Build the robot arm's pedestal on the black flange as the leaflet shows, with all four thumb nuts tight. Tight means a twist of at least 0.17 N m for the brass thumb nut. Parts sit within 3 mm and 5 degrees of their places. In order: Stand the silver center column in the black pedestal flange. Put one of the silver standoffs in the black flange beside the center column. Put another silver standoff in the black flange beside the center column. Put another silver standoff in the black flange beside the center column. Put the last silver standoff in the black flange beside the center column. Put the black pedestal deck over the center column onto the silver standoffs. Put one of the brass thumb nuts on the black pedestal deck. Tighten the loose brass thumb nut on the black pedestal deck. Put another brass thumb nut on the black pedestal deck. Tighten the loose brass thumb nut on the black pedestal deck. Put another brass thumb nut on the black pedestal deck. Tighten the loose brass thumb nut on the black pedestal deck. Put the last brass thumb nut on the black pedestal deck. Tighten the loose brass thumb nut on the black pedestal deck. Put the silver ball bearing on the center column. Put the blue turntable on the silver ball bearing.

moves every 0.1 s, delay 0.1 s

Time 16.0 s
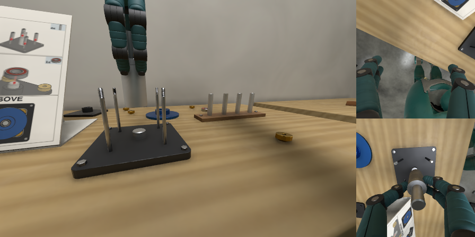C515 R482493303500600500527500404027t500478645i512522646m488523647e550434335 L433483249500600500577500564126t500575645i512426647m488426647e381443199

R500517503
R500520503499500500500
R500518502498500500500
R500514501
R500510500
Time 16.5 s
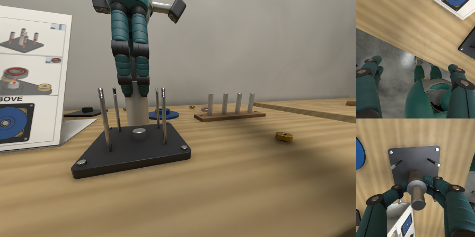C515 R482502304500600497527497404027t500478645i512522646m488523647e550438337 L433483249500600500577500564126t500575645i512426647m488426647e381443199

R500507499
R500506500
R500507500
R500507500
R500507500
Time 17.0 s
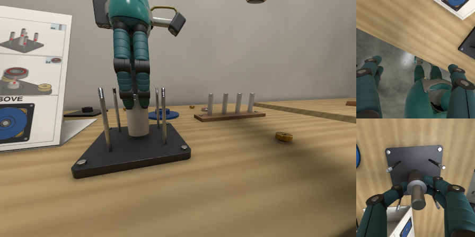C515 R482507304500600497527497404027t500478645i512522646m488523647e549440338 L433483249500600500577500564126t500575645i512426647m488426647e381443199

R500506500
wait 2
Rt500516495i500487496m500486496
Rt500505499i500496499m500495499
R500499500t500499500i500501500m500501500
R500496500t500498500i500502500m500502500
R500489500t500497500i500503500m500503500
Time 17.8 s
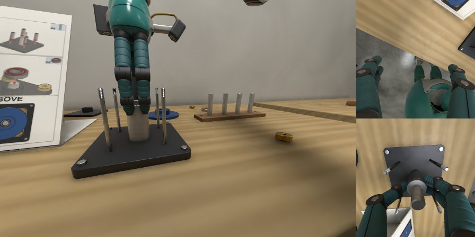C515 R482508304500600497527497404029t500477646i512522647m488524647e549441338 L433483249500600500577500564126t500575645i512426647m488426647e381443199

R500480500t500497500i500504500m500504500
R500469500500499500500t500490500i500509500m500509500e505485494
R502461501500498500500t500492500m500507500e508483493
R508465508501495500500e515489495
R517475517501492500500e524496496
